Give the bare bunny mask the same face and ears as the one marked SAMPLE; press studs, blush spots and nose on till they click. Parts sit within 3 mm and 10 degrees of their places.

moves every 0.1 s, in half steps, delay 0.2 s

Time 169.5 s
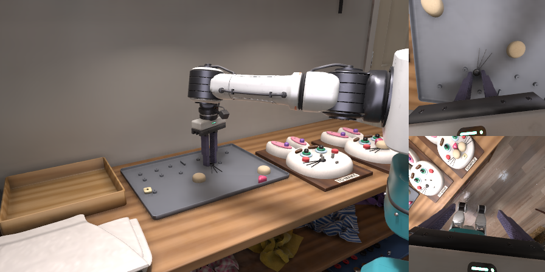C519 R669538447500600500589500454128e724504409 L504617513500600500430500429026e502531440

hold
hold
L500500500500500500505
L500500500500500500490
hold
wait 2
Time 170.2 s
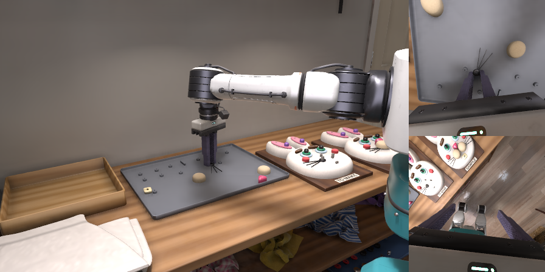C519 R669538447500600500589500454128e724504409 L504617513500600500430500429021e502531440

L500474500
L506448498500496500500
L533440492500478500500
L565446486498460501500
L585458484498454501500
L593472481499452498500
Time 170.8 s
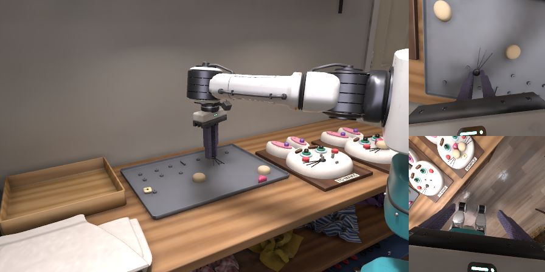C519 R669538447500600500589500454128e724504409 L509606512500600500438500421021e501530438

L598478481501450497500
L599478480499450498500
L599480480499452498500
L599484480499452498500
L599492480499450498500
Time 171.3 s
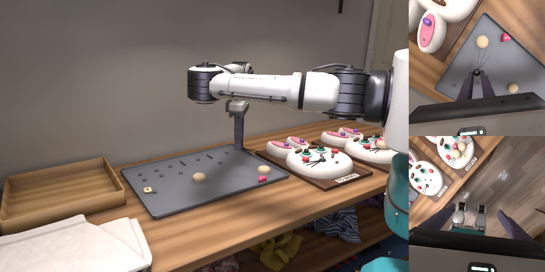C519 R670538447500600500589500454128e724504409 L538598507499600500484500401021e502530441

L600498481499450498500
L599502480499452498500
L599502480499452498500
L601502479499450498500e538508554
L599502480500450500500e544506555
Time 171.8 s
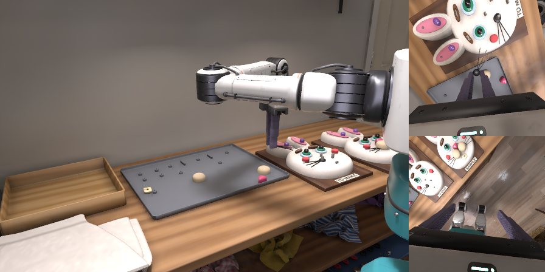C519 R669538447500600500589500454128e724504409 L566597501500600500530500405021e509534453

L600502481502450499500e551508555
L600504481502450499500e559508557
L599502480499452498500e565508555
L597502479499452498500
L583502484501460497500
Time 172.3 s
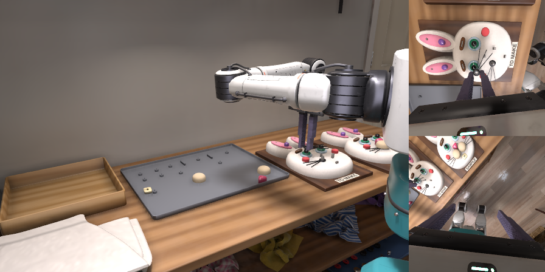C519 R669538447500600500589500454128e724504409 L594597496499600500570500429021e525536469

L563502487502470499500
L533500492500482500500
L509500499
hold
hold
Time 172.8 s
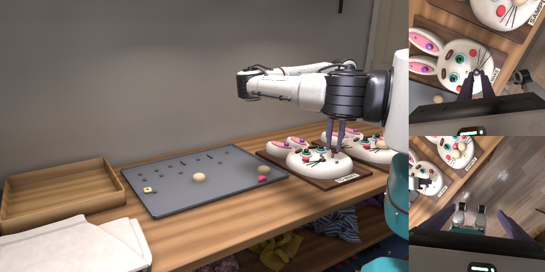C519 R670538447500600500589500454128e724504409 L608598493499600500585501448021e536537476

L500500500
hold
L500506500
L500516500
L500520500
L500516500
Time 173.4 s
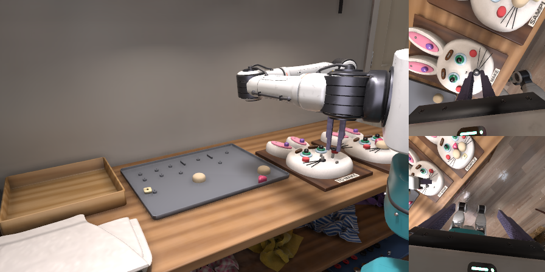C519 R669538447500600500589500454128e724504409 L608599493500600500585500447021e535538475

L500514500
L500516500
L500518500
L500520500
L500514500
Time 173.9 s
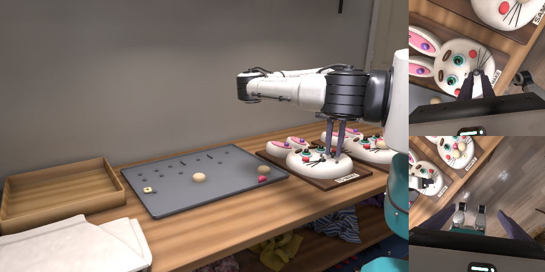C519 R669538447500600500589500454128e724504409 L608604493499600500585500447021e535539475

hold
hold
L500502500500500500515
L500502500500500500509
hold
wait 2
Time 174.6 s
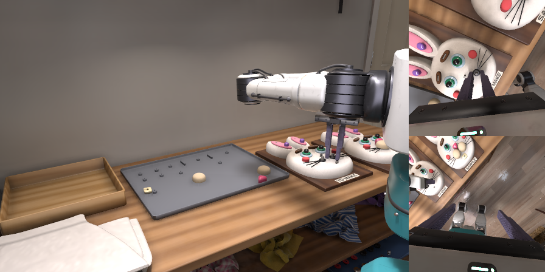C519 R669538447500600500589500454128e724504409 L608606493500600500585500447021e535540475

hold
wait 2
L500474500
L494450499
L462448494500506500500
L427462488500512500504
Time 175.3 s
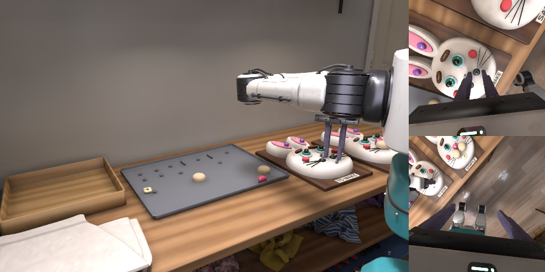C519 R670538447500600500589500454128e724504409 L608602493500600500585500447030e535538475

L408480484500514500500
L401498481500514500500
L397504482498512501497
L397506482498512501500
L399506481498514501500
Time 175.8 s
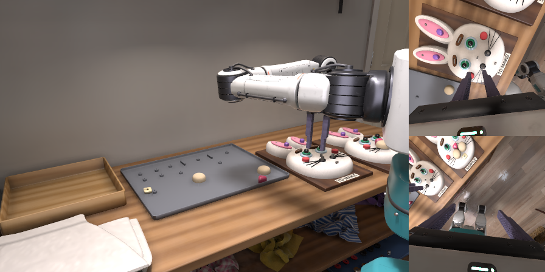C519 R669538447500600500589500454128e725504409 L586596489500600501579500438034e514534459

L397506482498514501509
L398508484500514500500
L399510481500514500503e460484407
L399510481498512501500
L398510484498512501500
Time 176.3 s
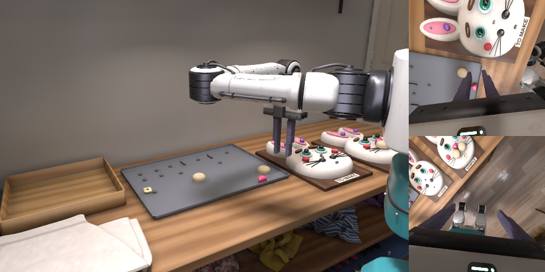C519 R669538447500600500589500454128e725504409 L557597484500600500570500429033e499529433

L397512482501514502500
L399510481501514502500
L398508484501514502500e496494436
L398510484498514501505e497496442
L398510484500514500500e500498450
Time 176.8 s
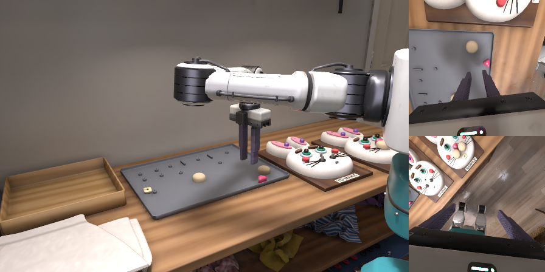C519 R670538447500600500589500454128e725504409 L526601478500600500559500420034e495525410

L399510481501514502500e502498456
L399510481501514502500e503498465
L398512484499514503503e502500474
L398510484499514503500e502500484
L398510484500512500500e501504487
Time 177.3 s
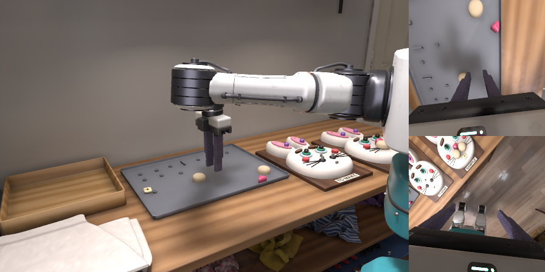C519 R670538447500600500589500454128e724504409 L501603474501600500549500413039e495525399

L399510481500512500500e499508496
L400510483501514502500e498510501
L400510483499514503500
L401510484499514503500
L415508487501512502500
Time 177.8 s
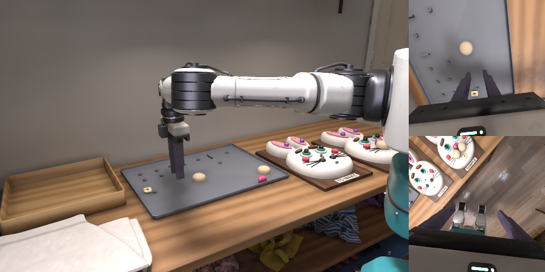C519 R669538447500600500589500454128e725504409 L472606469501600500538500408037e495527399

L436506490501508502504
L466504496499506503500
L490502499499502503500
hold
L500500500501500502497
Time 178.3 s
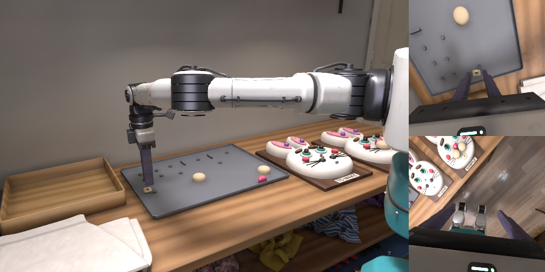C519 R670538447500600500589500454128e725504409 L455608466501600500530500405041e495528403

hold
hold
hold
L496516501
L490534499500498500500e498520511
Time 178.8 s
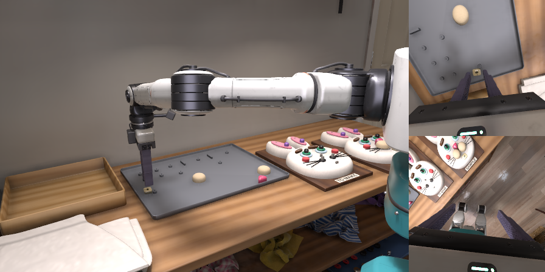C519 R670538447500600500589500454128e725504409 L455608466500600500530500405038e495528402

L493536500
L497528499500500500494
L500518500
L500510500
L500506500500500500504
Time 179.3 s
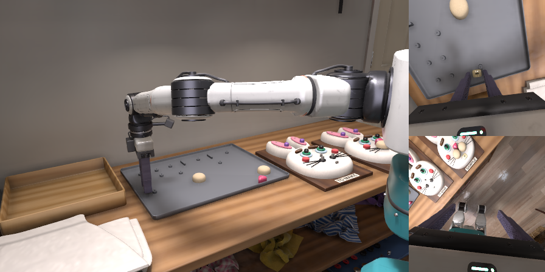C519 R669538447500600500589500454128e724504409 L454615465500600500531500405038e494531404

hold
hold
L500498500500500500496
hold
hold
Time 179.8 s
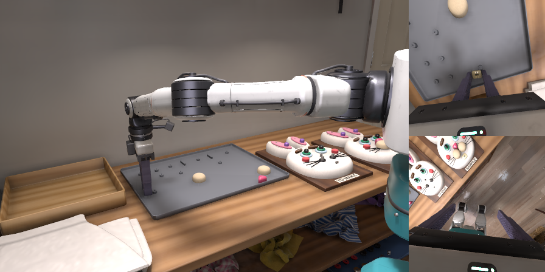C519 R669538447500600500589500454128e724504409 L454616465500600500531500405028e494531404

L500502500500500500490
hold
L500500500
hold
hold
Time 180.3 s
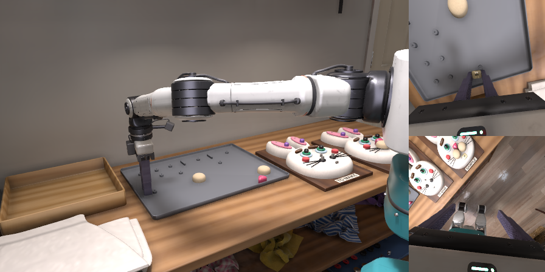C519 R669538447500600500589500454128e724504409 L454616465500600500531500405027e494531404

L502470499500502500500
L510442501500504500500
L544442505498514501500
L583458510500524500500e505482463
L603474511499528498500e504492466
L609484512499528498500
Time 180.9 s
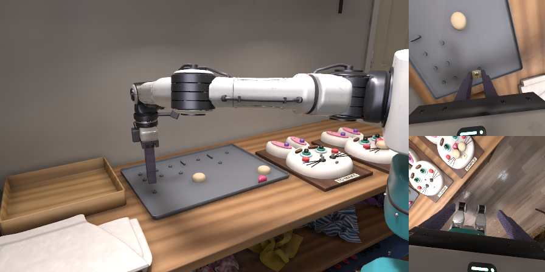C519 R670538447500600500589500454128e724504409 L467604467499600500518501402027e495526399

L611490513499528498500
L611492513499530498500
L613492514501530497500e500500507
L613492514499528496500e498506511
L611490513501528497500e497506521
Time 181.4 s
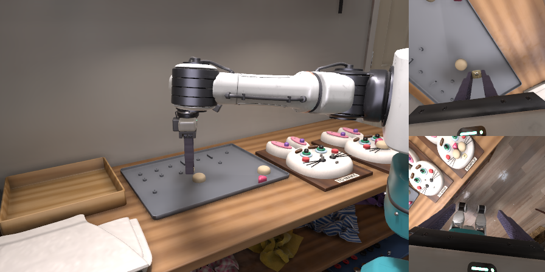C519 R670538447500600500589500454128e724504409 L497601471499600500490500400027e496524396

L611490513499530498500e495504529
L611490513499530498500
L611492513499528498500
L611490513499528498500
L610490514499528498500
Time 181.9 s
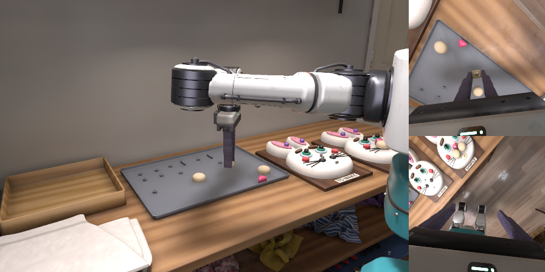C519 R670538447500600500589500454128e724504409 L525599474499600500466500406027e495525405

L610492514501528497500e508516581
L610492514501530497500e514522589
L611494513499530498500
L611498513500528500500
L610502514500528500500
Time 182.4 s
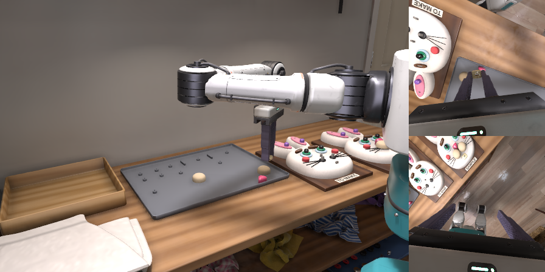C519 R669538447500600500589500454128e724504409 L558596478499600500439499421027e498529430

L610502514501528497500
L609502512501528497500
L611502513502528499500
L611504513500530500500
L607504513499528498500e588516578
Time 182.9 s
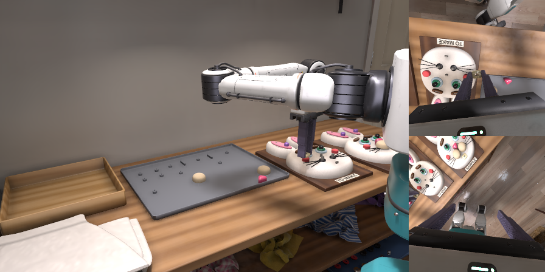C519 R669538447500600500589500454128e724504409 L586597481499600500422500438027e515535459

L591502511501524497500e580506560
L572502507502518499500
L539502505502510499500
L511500502
hold
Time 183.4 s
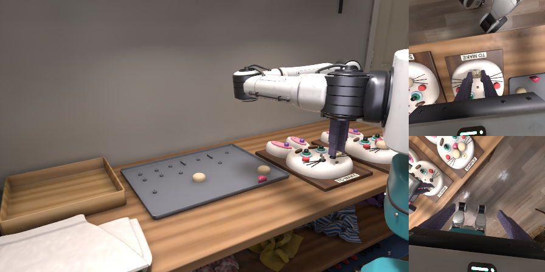C519 R670538447500600500589500454128e724504409 L608598484499600500411499455027e534537475

hold
L500510500500504500500
L499518498500508500500
L499522498
L500520500
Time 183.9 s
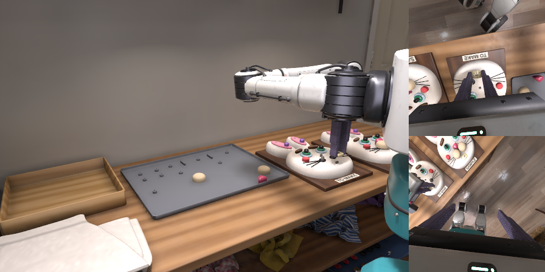C519 R669538447500600500589500454128e724504409 L607600484500600500409500458027e533538474

L500518500
L500514500
L498514501
L500514500
L500510500
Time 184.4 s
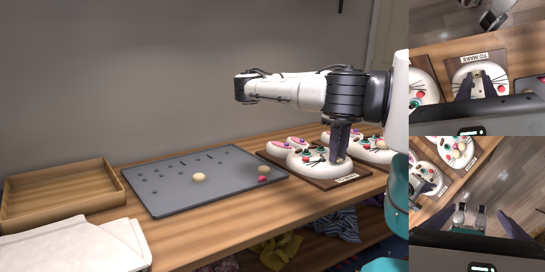C519 R670538447500600500589500454128e724504409 L607604484500600500409500458027e533540474

hold
hold
L500502500500500500514
L500502500500500500509
hold
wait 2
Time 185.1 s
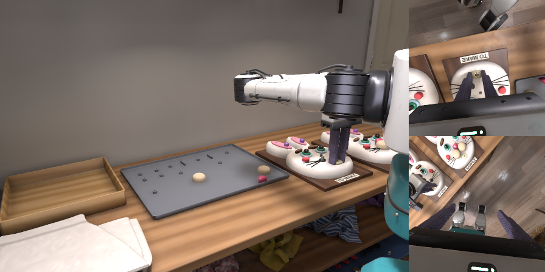C519 R670538447500600500589500454128e724504409 L607606484500600500409500458041e533540474

hold
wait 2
L500476500
L494452499
L468448495
L436460490500500500504
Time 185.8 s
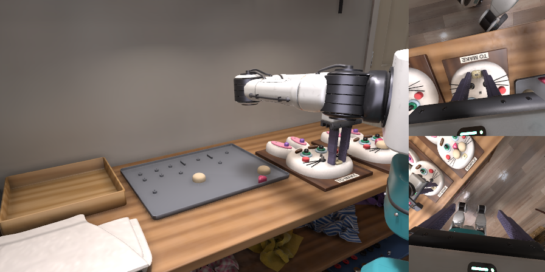C519 R670538447500600500589500454128e724504409 L607602484500600500409500458036e533539474

L415478487
L406494485498498501500
L404502485
L402504486
L404504485
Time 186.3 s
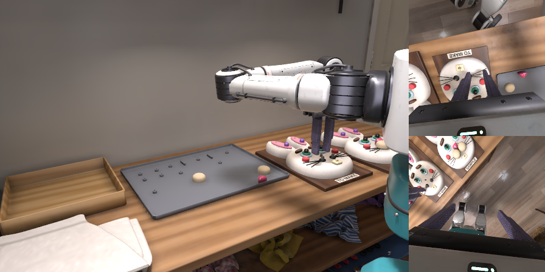C519 R669538447500600500589500454128e724504409 L587595481500600500410500457040e513534458

L404504485
L404504485500498500500
L404506485e460486399
L412522486e473490412
L424542490
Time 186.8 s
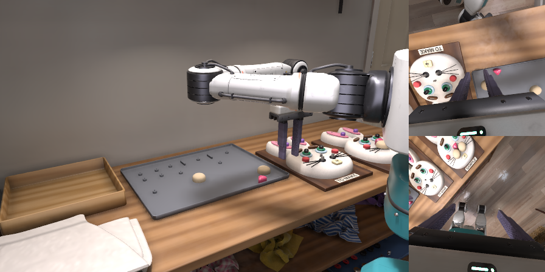C519 R669538447500600500589500454128e725504409 L560596476501600500410500456040e498529430

L446552490499498503500
L471548495
L487530499
hold
hold
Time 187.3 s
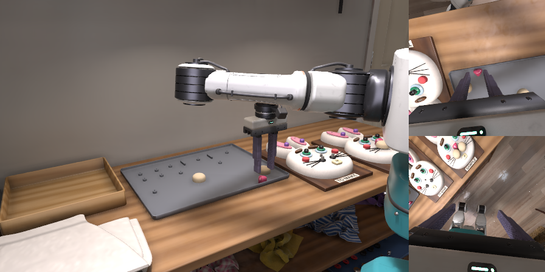C519 R670538447500600500589500454128e725504409 L545607474500600500410500456040e496526419

hold
L499512503
L497524507
L498528504
L498526501500500500495
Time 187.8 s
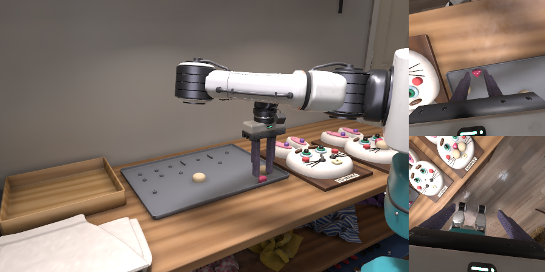C519 R669538447500600500589500454128e725504409 L544611475500600500410500455040e496526420

L500518500
L501510502
L501504502500500500505
L500502500
hold
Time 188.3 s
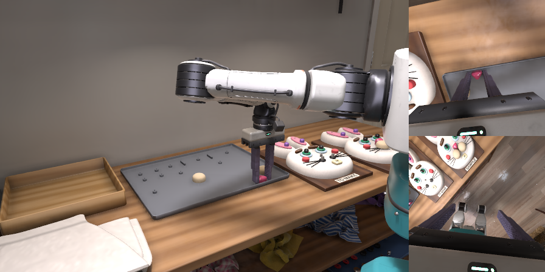C519 R669538447500600500589500454128e725504409 L545615475500600500410500455035e496526422

L499500498500500500496
hold
L500500500
L500500500500500500506
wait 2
L500500500500500500490
